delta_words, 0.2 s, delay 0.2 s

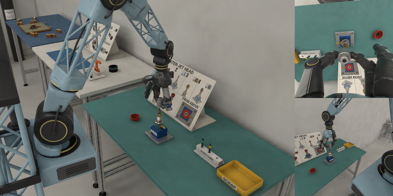R 66 721 1267, 0 100 0, -45 0 89, 30, tips 0 -27 175, 30 95 176, 0 26 177, -30 95 176. Camera 1734, 0 48 88, 100 0 0

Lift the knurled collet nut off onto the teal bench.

R right 27 up 3 near 52 tipaway 0 close 15t500525490i500500500m500459481r500500500
